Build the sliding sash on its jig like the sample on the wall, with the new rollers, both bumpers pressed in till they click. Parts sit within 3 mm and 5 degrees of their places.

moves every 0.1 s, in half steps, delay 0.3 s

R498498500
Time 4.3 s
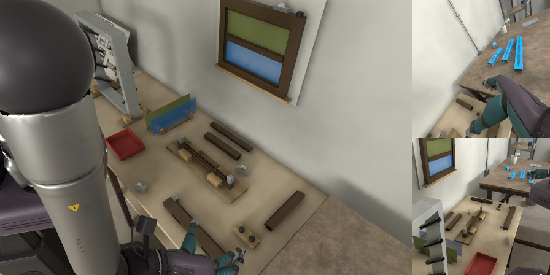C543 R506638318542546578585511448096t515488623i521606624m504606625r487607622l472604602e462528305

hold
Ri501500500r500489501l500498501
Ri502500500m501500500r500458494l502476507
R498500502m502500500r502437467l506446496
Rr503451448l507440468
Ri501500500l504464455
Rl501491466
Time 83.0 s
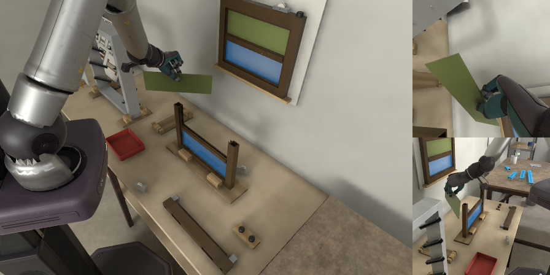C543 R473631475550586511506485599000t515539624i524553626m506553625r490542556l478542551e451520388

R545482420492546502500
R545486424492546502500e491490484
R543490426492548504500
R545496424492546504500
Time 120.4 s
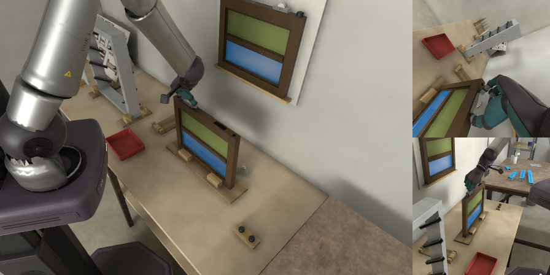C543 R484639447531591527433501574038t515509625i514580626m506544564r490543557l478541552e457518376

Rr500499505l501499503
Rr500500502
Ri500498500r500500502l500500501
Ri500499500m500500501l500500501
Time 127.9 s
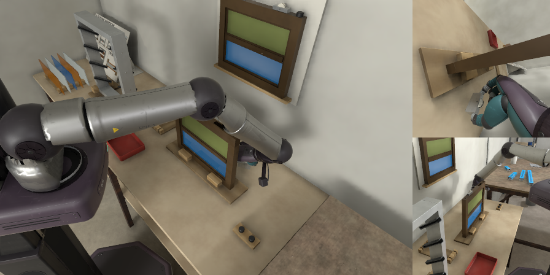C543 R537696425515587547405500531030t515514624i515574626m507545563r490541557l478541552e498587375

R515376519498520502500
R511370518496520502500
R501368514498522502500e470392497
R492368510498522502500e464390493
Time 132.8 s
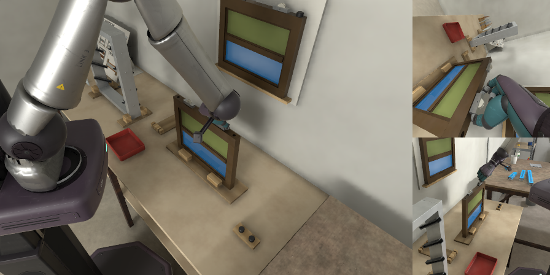C543 R510638417540583538432500573030t514514624i514574625m507545562r490543556l478542551e467519360

hold
hold
hold
R498500498496498496500
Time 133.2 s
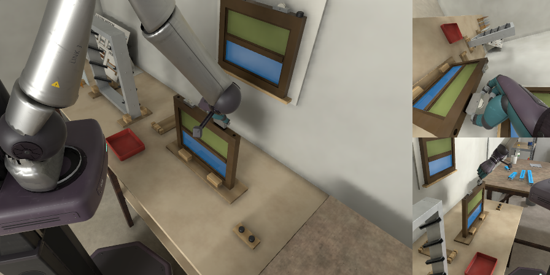C543 R510633417541583538432500573030t514514624i514574625m507545562r490543556l478542551e463517360

R498502498492498492500
R496504498494498488500
R494506498499500486500
R494506496
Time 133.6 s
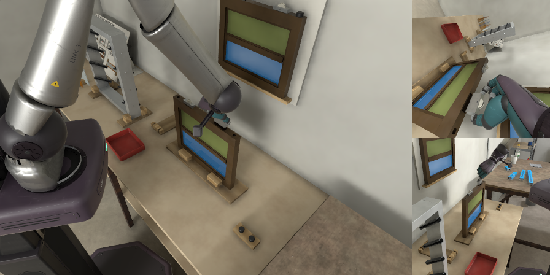C543 R510633417541583537432501573030t514514624i514574625m507545562r490543556l478542551e463517360

R496506496
R498506496
R498506498
R494502498
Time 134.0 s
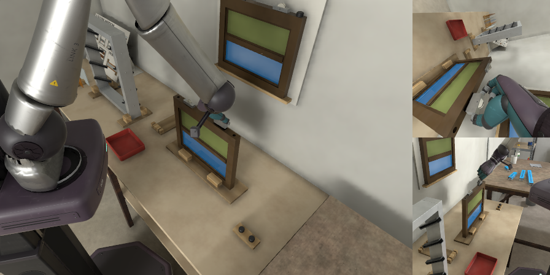C543 R510634417547581536432507573030t514514624i514574625m507545562r490543556l478542551e462516360

R492500498
R494500500498500506500
R500502500495500514500
R506504500493500520500
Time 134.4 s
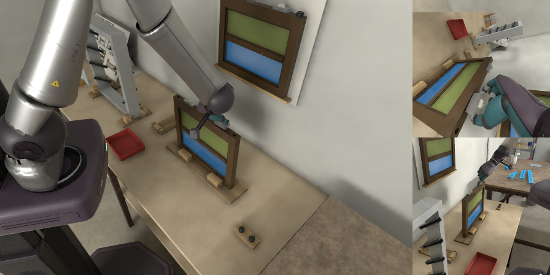C543 R510636417547581536432507573030t514514624i514574625m507545562r490543556l478542551e463516360

R508506500491498522500
R508506500493498520500
R506508500493500516500
R502508498
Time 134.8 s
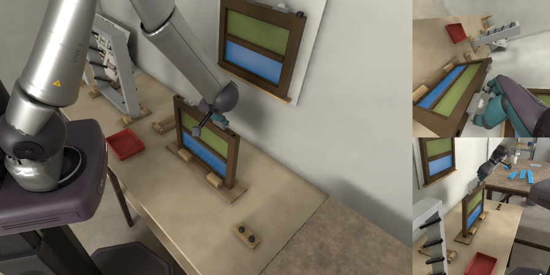C543 R510636417540585533431504573030t514514624i514574625m507545562r490543556l478542551e463517362

R500506498
R498504498
R498504498
hold
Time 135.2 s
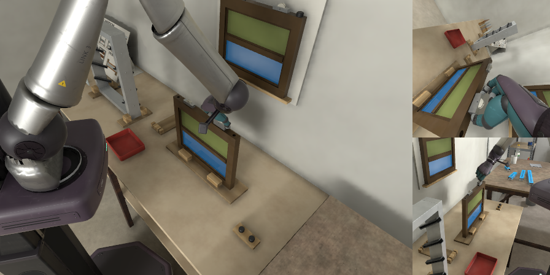C543 R511638418533589531431501572030t514514624i514574625m507545562r490543556l478542551e466520364

hold
hold
R498488498
R498476498
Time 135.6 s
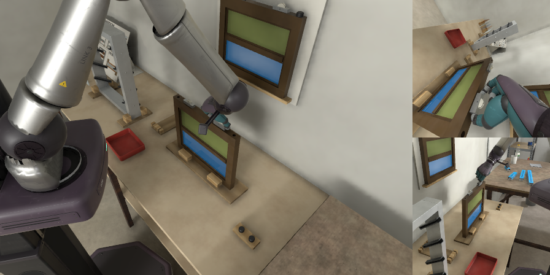C543 R511639418533590530431500572030t514514624i514574625m507545562r490543556l478542551e467520365

R498468498
R498468498
R498478498
R498488498
hold
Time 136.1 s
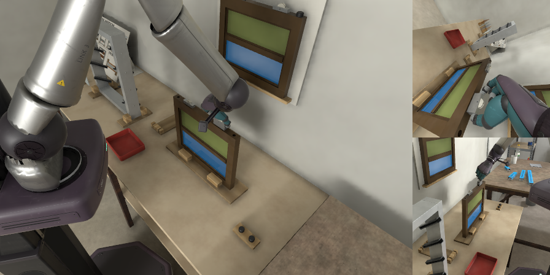C543 R511636418533590530431501573030t514514624i514574625m507545562r490543556l478542551e465519364

hold
hold
R500498498498500508500
R502498500495500514500
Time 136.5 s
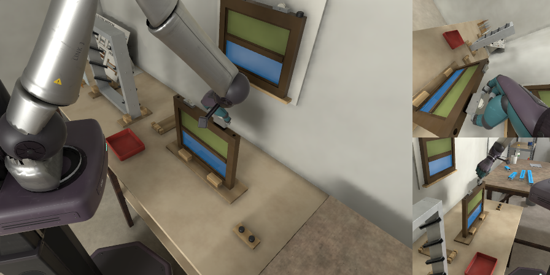C543 R511633418533590530431501572030t514514624i514574625m507545562r490543556l478542551e463518364

R504498502493502520500t500523496i504477494
R504498502491502520500
R504500500491502520500
R502502500491502516500
R502504498496502512500
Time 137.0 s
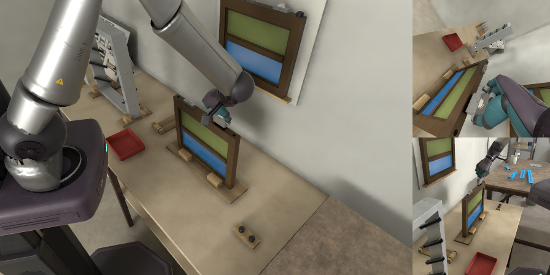C543 R511633418526592528431498573030t514514624i515574625m507545562r490543556l478542551e465519366

R500506498t503522496
R500504498
R500504498
R502502498t504523496
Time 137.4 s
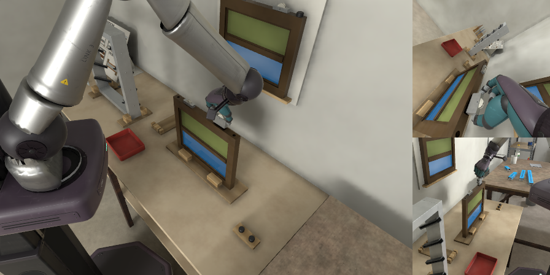C543 R511634418517596523433494574030t512514624i516574626m507545562r490543556l478542551e467521368

R504502496500500498500
R500502494502498492500
R496504494507498484500
R490504494509498478500
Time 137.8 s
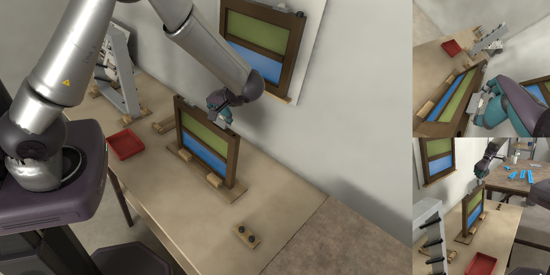C543 R512635418516596523433493574030t513514624i516574626m507545562r490543556l478542551e468522369

R488508494509500476500
R490510494507500480500
R490512496505500486500
R494508496502500492500
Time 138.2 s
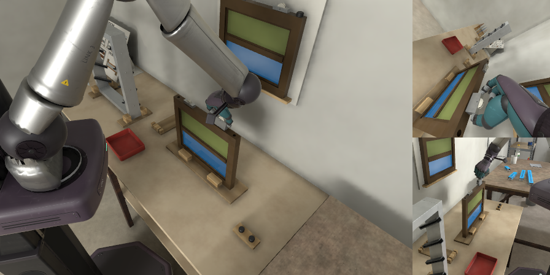C543 R512636418523594526432496573030t514514624i516574626m507545562r490543556l478542551e467521367

R496506498
R498504498
hold
hold
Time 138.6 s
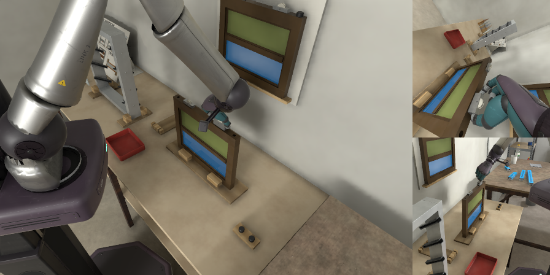C543 R511638418532590529432501573030t514514624i516574626m507545562r490543556l478542551e466520365

hold
R498500496t502518498i501483496
Rt501506500i500494499
Rt500499500i500501500
R498498498t500497500i501503500
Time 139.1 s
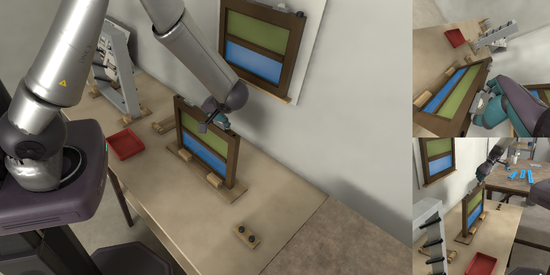C543 R511639418532590529432501573030t514514624i516574626m507545562r490543556l478542551e466520365

Rt500495500i501505500
Rt500492500i500511500m500499505r500498503l500498504
Rt500497500i499509500m500499506r500497504l500499503
Rt500500499i499504500m500500507r500498506l501498506
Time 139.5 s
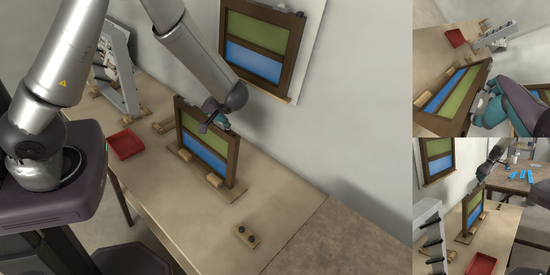C543 R511639418532590529432501573033t515512625i516576626m507545562r490543556l478542551e466520365

Rt500502500m500500506l501500503
Rm500500505l500500503
Rt500501500r500500502l500500502
Rm500500502r500500502
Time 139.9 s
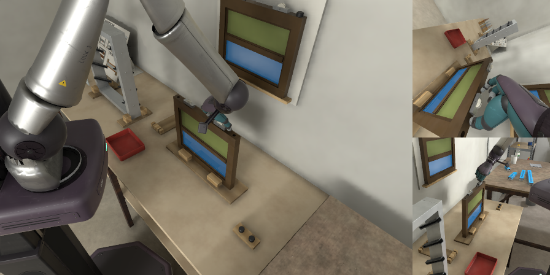C543 R511639418532590529432501573043t515507624i515586626m507544569r490540561l478540555e466520365

Rr500500502
Rr500500502l501500501
R498498498
R498490498
R498480498
R498468498
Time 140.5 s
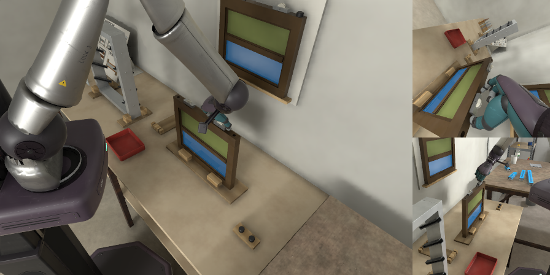C543 R511639418532590529432501573041t515508624i515585626m507544574r490540565l478540559e466520365

R498458496502500498500t500506500i500495500
R504452488502504494500t500512500i500489500
R513454472502508490500t500512500i500489500
R530474443499518486500t500505500
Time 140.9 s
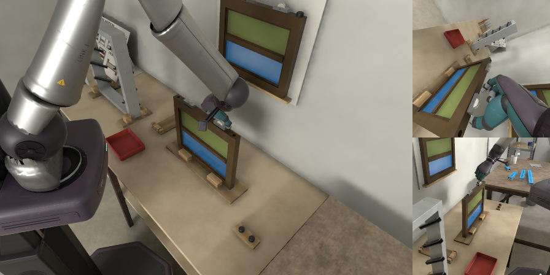C543 R511636418532590529432501573041t515508624i515585626m507544574r490540566l479540559e465519365

R547500418495526486500t500504499i500494499m500500499r500500499
R556526400492532488500t500501500i500496500m499500500r500500501e511502468
R556544396492532490500t500503500r500500501
R550558396492534494500t501504500i501494499r500500499
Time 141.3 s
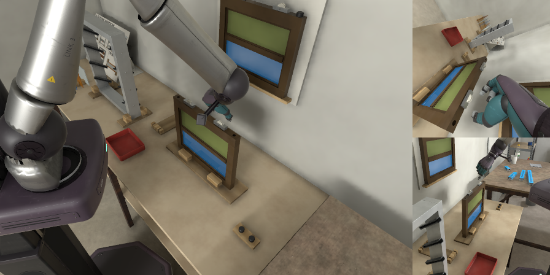C543 R513629414538588528435504576024t515520624i515574626m507544574r490540566l479540559e459514362

R544566398494532496500t501513497i501486496m500500497r500500497l500500498
R540574399494534498500t500500501i499501500m501500500r500501500l500499500
R538578401496534498500t500496501r500500501
R534584405500536500500m500500502
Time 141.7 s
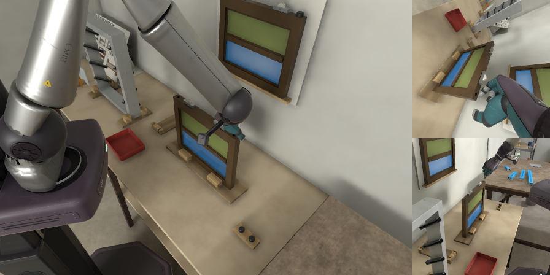C543 R523634398547586518449510586019t515522624i515570626m506543574r490540566l479540559e463516357

R532586409502538500500t500498500l500500501
R529592413506540502500i500501500
R527592419508542502500
R523592427510544502500
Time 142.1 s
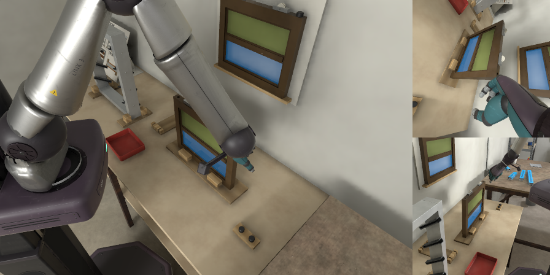C543 R531649378551586504471513595017t515524624i515569625m507543574r490540566l479539559e472523352

R519588435512544504500
R512586442514542505500
R510586450516542507500
R508594460512538508500
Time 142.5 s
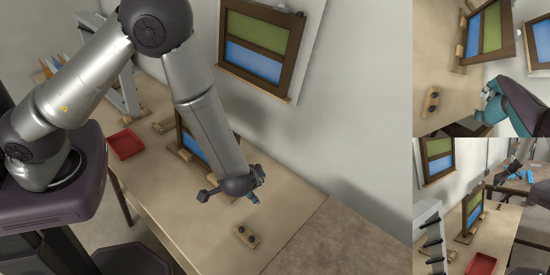C543 R536666363549587495495509600018t515523624i515570625m506543574r490540566l478539560e484535343

R505600468508530510500
R503588480504520510500
R500564490502512506500
R498534498
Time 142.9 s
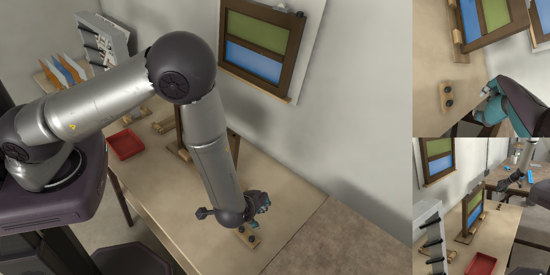C543 R539682354543590490521501598018t515523624i515570625m506543574r490540566l478539560e492549335

hold
R498502502500500500500
hold
hold
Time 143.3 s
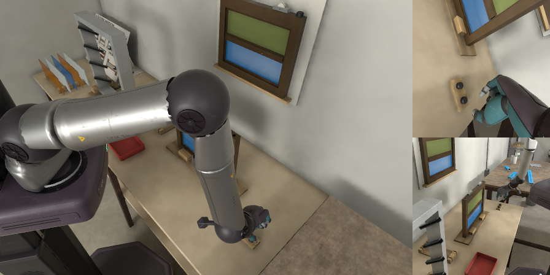C543 R539695351537592488530500595018t515523624i515570625m506543574r490540566l478539560e496560333

hold
Rt500496501i500505501
Rt499486502i499516502
Rt500477501i500524500
Rt500471498i500528497
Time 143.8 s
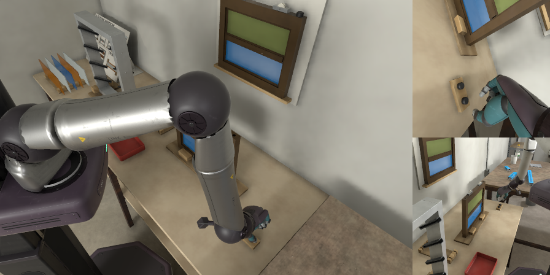C543 R539695352537592488530500595018t515523624i515570625m506543574r490540566l478539560e496560333

Rt501478497
hold
Rt500496499
hold
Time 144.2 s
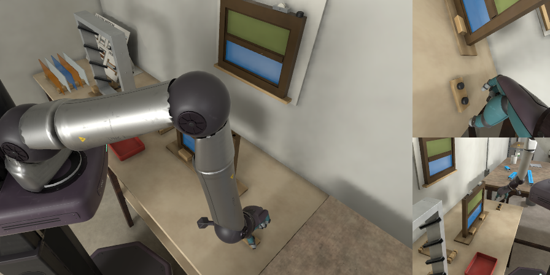C543 R539695352537592488530500595055t515500626i515596626m506543574r490540566l478539560e496560333

R498502500t500505501i501495501
R500520500t500512501i500489501
R500536500t500514501i500486501
R500534500i500487493
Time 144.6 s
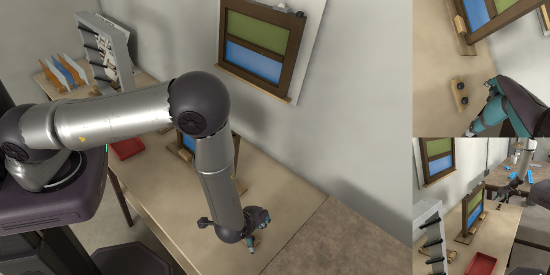C543 R539695352537592488530500595071t515488623i515605624m506543574r490540566l478539560e496560333

R498522500i500487486
R500524500i501489484
R498536500t500500497i502490490
R498542500t500505493i501491496
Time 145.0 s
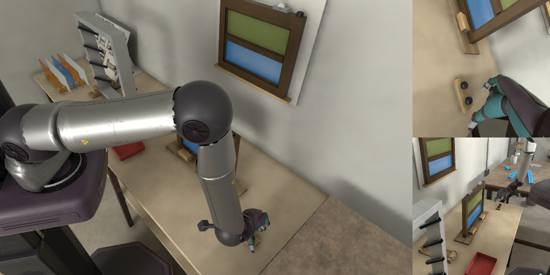C543 R539700352537592488530500595049t515502626i515588624m506543574r490540566l478539560e498565333

R498534500t500511485i500497499
R498522500t500511484i500497500
R498512500t500510489
Rt501507497i500499500
